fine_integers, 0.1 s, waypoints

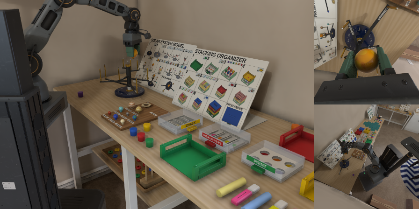R 379 -401 1001, 0 0 -100, -92 39 1, 45. Base. Camera -1048 -607 1285, 93 6 -37, 5 -100 -2
37874,-40130,100134,17293,-26222,-96,4508,0,0,0

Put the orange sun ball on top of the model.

40250,-38689,100237,18472,-25462,19,3918,-24,0,4
